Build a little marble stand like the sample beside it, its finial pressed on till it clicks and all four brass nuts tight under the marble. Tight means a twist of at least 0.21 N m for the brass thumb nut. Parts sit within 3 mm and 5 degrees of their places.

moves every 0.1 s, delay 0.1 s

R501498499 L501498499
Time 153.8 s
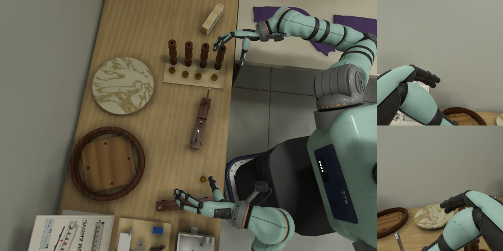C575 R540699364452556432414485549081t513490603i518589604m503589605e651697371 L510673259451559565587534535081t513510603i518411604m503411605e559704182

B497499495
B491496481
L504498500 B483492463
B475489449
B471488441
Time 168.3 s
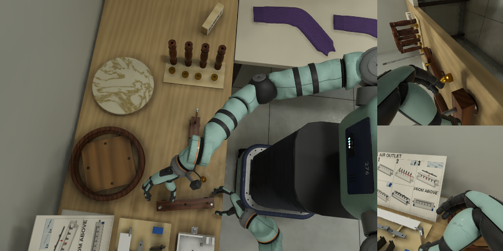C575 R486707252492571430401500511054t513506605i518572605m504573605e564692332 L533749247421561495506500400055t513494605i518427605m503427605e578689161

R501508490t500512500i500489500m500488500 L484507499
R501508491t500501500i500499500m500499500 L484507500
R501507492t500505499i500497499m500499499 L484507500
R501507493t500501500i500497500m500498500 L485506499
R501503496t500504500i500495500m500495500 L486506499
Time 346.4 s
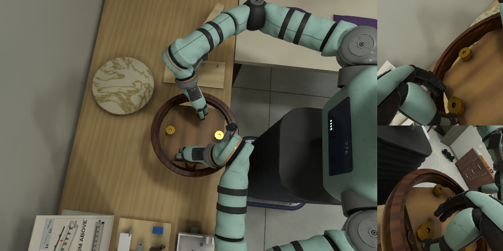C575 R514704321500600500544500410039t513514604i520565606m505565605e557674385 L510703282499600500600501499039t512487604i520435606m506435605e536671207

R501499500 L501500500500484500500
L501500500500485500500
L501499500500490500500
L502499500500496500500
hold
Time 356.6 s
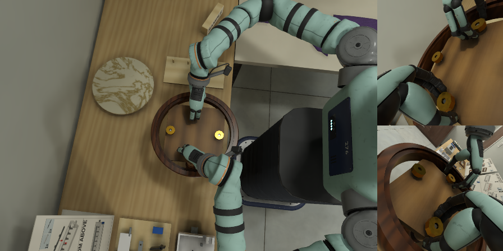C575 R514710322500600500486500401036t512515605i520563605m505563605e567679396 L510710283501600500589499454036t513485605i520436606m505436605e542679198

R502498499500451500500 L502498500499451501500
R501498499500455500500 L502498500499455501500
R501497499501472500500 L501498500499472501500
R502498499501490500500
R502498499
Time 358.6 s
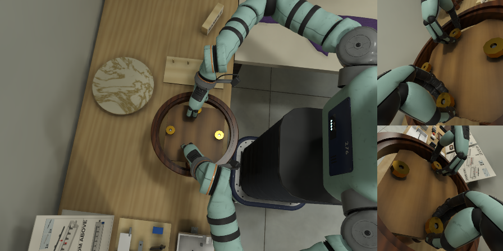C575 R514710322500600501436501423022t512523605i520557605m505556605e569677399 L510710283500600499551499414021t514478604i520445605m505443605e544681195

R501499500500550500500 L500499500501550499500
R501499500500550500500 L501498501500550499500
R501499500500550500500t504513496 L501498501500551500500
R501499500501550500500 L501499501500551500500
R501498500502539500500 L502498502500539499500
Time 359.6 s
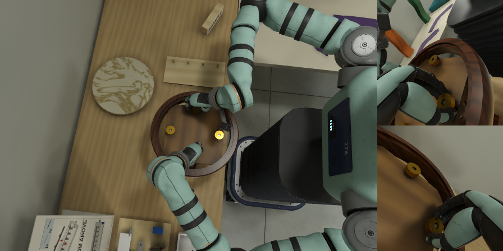C575 R514710322499600500406499533022t512522604i520557605m505556605e556667387 L510710283500600500437500423021t514479605i520446605m505444605e537679211

R501498500501487500500t500499500i500501500m500501500 L501498501500487500500t500501500i500499500m500499500e504507494
R501499500500477500500t500499500i500501500m500501500 L502498501500477500500t500501500i500499500m500499500
R502499500500465500500t500498500i500502500m500502500 L502499500500465500500t500501500i500498500m500498500
R501499500500455500500t500498500i500503500m500503500 L501499499500455500500t501502500i500498500m500497500
R501499500500451500500t499495500i500505500m500505500 L501499499500451500500t501505500i500494500m500494500
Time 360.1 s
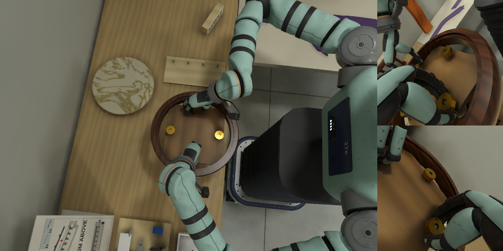C575 R514710322501600500401501490026t513520605i520559605m505558605e562672393 L510710283500600499476499403026t513482605i520443605m505443605e540682204

R501499501500451500500t500495500i500503500 L501499500500451500500t500504499i500494500e509499481
R500499501499451500500i500502500m500503500e511509508 L501499500501451500500m500496500
R500498500499451500500 L501498499501451500500t499500500
R500499500499451500500 L501498499500451500500
R500499499499451500500 L501499500500451501500e490494516
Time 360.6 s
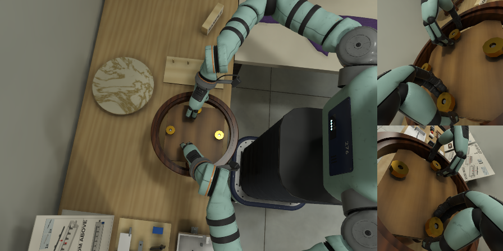C575 R514710322500600501450501413036t512515605i520563605m505563605e569676400 L510710283501600499565499424036t513485604i520437605m505437605e544680194

R501498499499451500500i500501500 L501499500500451501500
R502498499500450500500 L502498500500451500500
R501499499500450500500 L502498500499451500500
R501499499500454500500 L501498500499454500500
R502498500501472500500 L501497500499472501500
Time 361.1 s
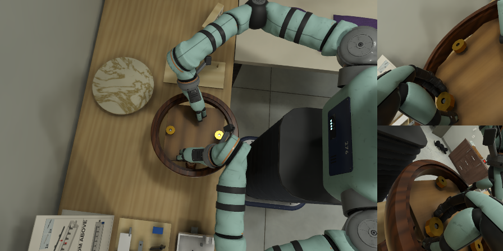C575 R514710322500600499541499409036t512514605i520564605m505563605e559677388 L510710283501600501600499508036t513485605i520437605m505436605e536672207

R502498500
L502498499499498500500
hold
hold
R501499500500499500500
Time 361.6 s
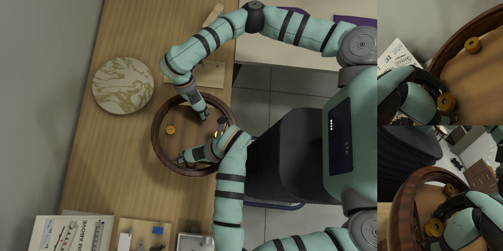C575 R514710322500600500555500417036t512514605i520564605m505563605e556675383 L510710283499600500597500524036t513485605i520437605m505436605e534666214

hold
L502499500
R501498499
L502499500
hold
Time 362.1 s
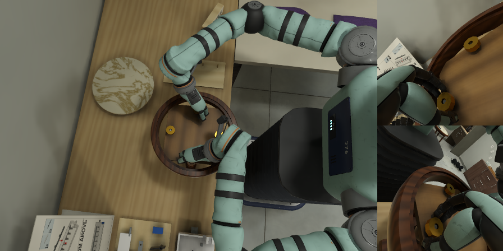C575 R514710322500600500556499417036t512514605i520564605m505563605e556675383 L510710283500600500597500524036t513485605i520437605m505436605e534666214

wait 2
R501499500500502500500t500507500i500495500m500494500 L501498500500502500500t500493500i500505500m500505500
R501499500500505500500t500512500i500489500m500489500 L501498500500505500500t500488500i500511500m500511500
R502498500500511500500t500512500i500488500m500489500 L501498499500510500500t500488500i500511500m500512500
R502498500500519500500t500503499i499499500m500498499 L502498499500518500500t500496499i500501500m500501500
R501499500500532500500t502507498i499499499m500498498 L502499500500532500500t500492497i499500499m500501498
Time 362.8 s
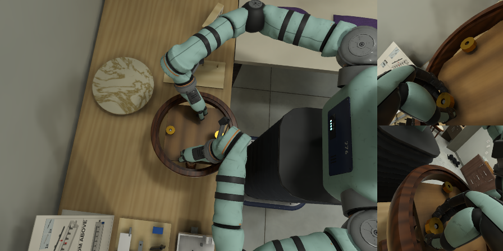C575 R514710322500600500548499412023t512521605i521557606m505556606e557675385 L510710283500600500599500516023t513479605i520444606m505443606e534668212

R500499500500544500500t503513496i498497498m500496497e520509525 L501500500500544500500t500487495i499503498m500503497
R501499500500549500500t503514496i499495498m500495498 L501499499500550500500i499505498m500506497
R502499500500550500500t503514496i499493498m500493498 L501498499501551500500t500487497i499506499m500507498
R501498500500550501500 L500498500501550500500
R501498500499551501500e508494511 L500498500501550500500t499488497e507510492
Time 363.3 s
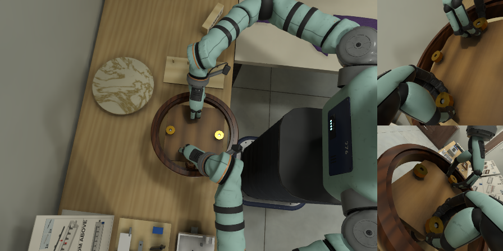C575 R514710322501600501470501405021t512523604i520557605m505556605e567677397 L511710283501600499580499440022t514477604i520443605m505442605e542679197

R501498500499550500500m500494498 L500499500501551500500
R501498500499550500500 L500499501501551500500
R501498499500551501500 L500499501501550500500
R501499499500551500500 L501499501500550499500
R501499499500550500500 L501499502500550499500
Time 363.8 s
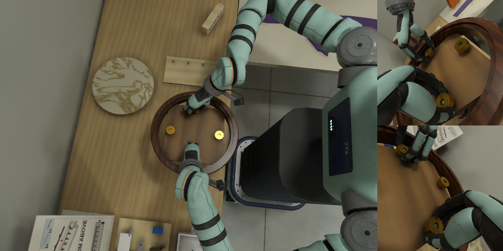C575 R514710322501600500404500471021t512523604i520557605m506556605e566672398 L510710283500600500495500400022t514478605i520444605m505443605e542682198

R501498500501547501500 L501498502500547500500
R501498500501529501500 L502498502500529500500
L502498502500510500500
R501498500501502500500
hold
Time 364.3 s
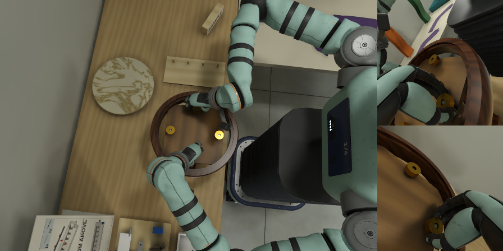C575 R514710322500600499406500534021t511522604i520557605m506555605e556665387 L510710283500600501436500423022t514479605i519445605m505444605e537679210

hold
R501498500500498500500t503510498i499496500m500496499 L502499502499499500500t498489497i500502499m500503499
R501498500500496500500t501504500i500499500m500499500 L502499502499496500500t499496500i500501500m500501500
R501498500500487500500t500499500i500501500m500501500 L502498502500488500500t500501500i500499500m500499500
R501499500501477500500t500499500m500501500 L502498502500477500500t500501500i500498500m500498500
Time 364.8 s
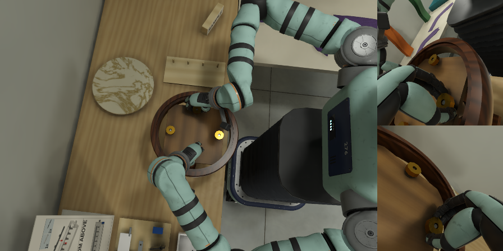C575 R514710322500600499405500532022t512522604i520557605m506556605e557666387 L510710283500600500438500421022t514479605i520445605m505444605e537679210

R501499500500465500500t500498500i500502500m500502500 L501499501500464500500t500501500i500497500m500498500e511509479
R501499500500455500500t500498500i500503500m500503500e524520524 L501499499500455500500t500501499i500497500m500497500
R501498500500451500500t500495500i500505500m500506500 L501499499500452500500t500504499i500495500m500495500
R501499500500450500500t500495500m500506500 L501499499500451500500t500504499i500495500m500495500
R500499501499450501500t501497500m500504500 L501499499501450500500e506498487
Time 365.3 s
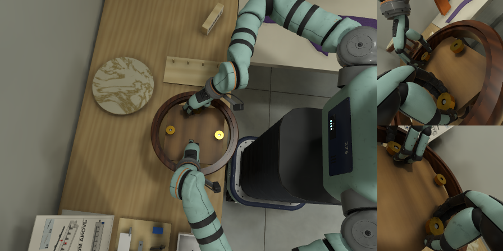C575 R514710322501600501407501463030t512518605i520561605m505560605e566673398 L510710283500600499503499400030t514483604i520441605m505440605e542681198

R499499501499451500500 L501499500501451500500t499501500
R500498500499451500500 L501499500500451500500i500499500
R500498499499451500500e488510484 L501498500500451501500
R501499499499451500500 L501498500500451501500
R502499499500450499500 L501498499500450500500
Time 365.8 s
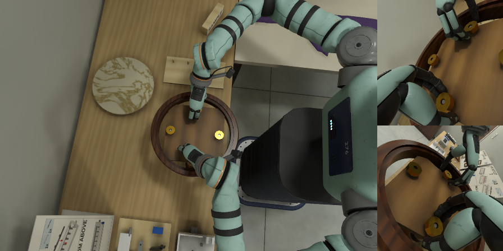C575 R514710322500600500476500403036t513515605i520563605m505564605e567677397 L510710283501600500583499445036t513486604i520437605m505437605e541677197

R502498499500450499500 L502498499499450500500
R501498499500454500500 L502498500498454501500
R501498499501472500500 L501497500498472501500
R502498499501490500500
L502498499499499500500
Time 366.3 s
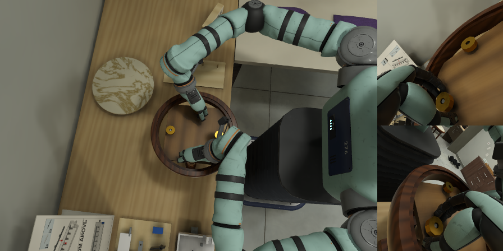C575 R514710322500600499554499416036t513515605i520563605m505564605e556675383 L510710283500600500597500523036t513486604i520437605m505437605e534666213

hold
Rt500504500i500498500m500497500 Lt500497500i500502500m500502500
R500499500500502500500t500510500i500492500m500491500 L501499500500502500500t500492500i500507500m500508500
R501499500500505500500t500512500i500489500m500488500 L501499500500504500500t500488500i500511500m500511500
R501498500500511500500t500502500i500496501m500497500 L501498499500510500500t500489500i500510500m500510500
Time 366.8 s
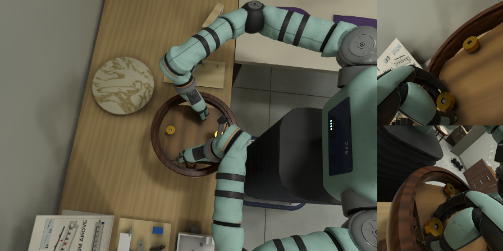C575 R514710321500600499555499416030t513518605i520561605m505561605e556675383 L510710283500600500597500523032t513483604i520439605m505439605e534666214

R501498500500519500500t501505499i500501500m500501499 L502499499500519500500t500498500i500499500m500500499
R502499500501532500500t502510497i499499499m500498498 L502499500500532500500t501493498i499501499m500501498
R501499500500544500500t502512497i499497498m500496498 L502499500500544500500t501488496i499503498m500503497
R501498500500549500500t502512496i499496498 L501499500500549500500e518525469
R502498500500550500500 L501499500501550500500t500488496i500508498m500508498
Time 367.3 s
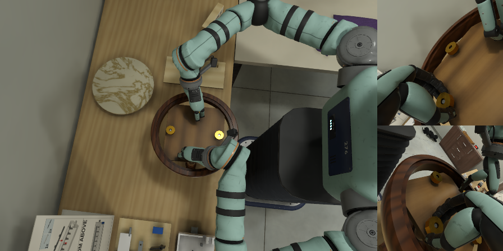C575 R514710322500600500508500400023t512522605i520558605m506558605e563677392 L510710283501600499597499474023t513478604i520442605m505443605e538674203

R502499499499550501500t502514496i499493499m499493498 L501499500501550500500t500488497
R501498499499550501500e508494510 L500499500500551500500i499507499
R501498500499550500500t503514497 L500499500500551500500i499505499
R501498500500550500500 L500499500501550500500
R501498499500550500500 L501499500501550500500e492506520
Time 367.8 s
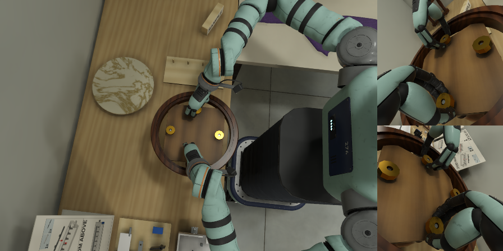C575 R514710322501600500423501437022t511523604i520557605m505557605e569673401 L510710283500600499534499406022t513479604i520445605m505444605e543680195

R501499499500550501500 L501499501500550500500
R501499500501550501500 L501499501500551500500
R500498500501547500500 L502499501500548500500m500504499
R500498500501529500500 L502499501500529501500
L502499502499510501500
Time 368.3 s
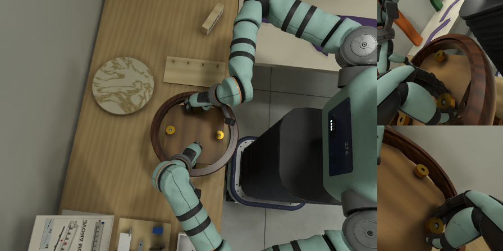C575 R514710322500600499403501525022t511522604i520557605m505556605e558666389 L510710283500600501444501417022t514479604i520445605m505445605e538679208

Lt498485496
R501498501501500500500
Rt505514496m500495498 L502499501
Rt504511498i499496499m500496499 Lt498489497i499503499m500503499
R501498500500499500500t501504500i500498500m500499500 L502499501499500500500t500496500i500501500m500501500
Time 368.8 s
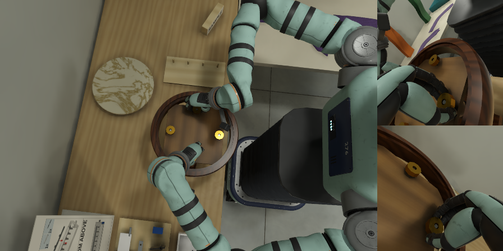C575 R514710322500600499406500534022t511522604i520557605m505556605e556664387 L510710283500600501437501422022t514479604i520445605m505445605e537678210

R501498500500496500500t499500500i500501500m500501500 L502499501499497500500t500501500i500499500m500499500
R501499500501487500500t499499500i500501500m500501500 L502499501499488500500t500501500i500499500
R501499500500477500500t500498500i500502500m500502500 L501499500499477500500t500501500i500498500m500498500
R501499500500465500500t500498500i500503500m500502500 L501499500499465500500t500501500i500497500m500497500
R501499500500455500500t500495499i500506500m500506500 L501499500500455501500t500504500i500494500m500493500
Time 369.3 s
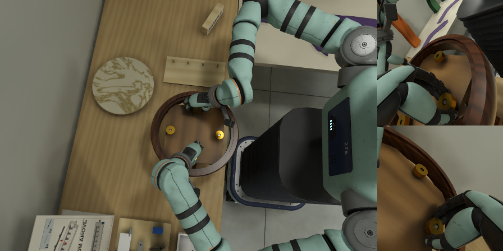C575 R514710322500600500401500514026t511520605i520558605m504558605e559667391 L510710283500600500453500412026t514482605i520443605m505444605e538679206

R501499501500451500500t501495499i500504500 L501499499500452501500e513504474
R501499501499451501500m501504500 L502499499500451500500
R500498500499451501500t501499500e511509509 L502499499500451500500t499501499i500498500m501498500
R500498500499451500500 L501499500501452501500
R500499500499451500500 L501498500501451501500t499500500e495495506
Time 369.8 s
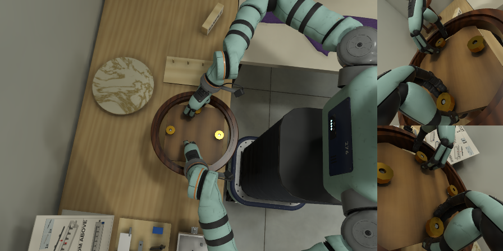C575 R514710322500600501428500431036t512515604i520563606m505564605e569673400 L510710283501600499541499409036t514485605i520437605m505437605e544679194

R500499500499450500500 L501498500500451500500
R501499499500450499500 L501498500500451500500
R501498499500451500500 L501498499499450500500
R502498499500451500500 L502498499499450500500
R502498499500454500500 L502498500499454501500
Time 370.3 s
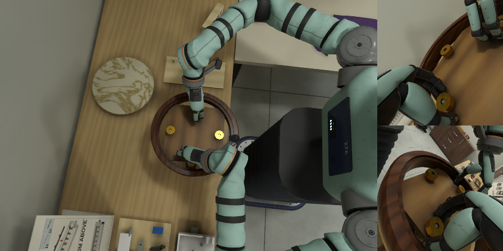C575 R514710322499600500523500403036t512515604i520563606m505564605e559675389 L510711283501600501599499490036t513486605i520437605m506437605e536670207

R501498499500471500500 L501498500498472501500
hold
R502498499 L502497499499499500500
L502498499
hold
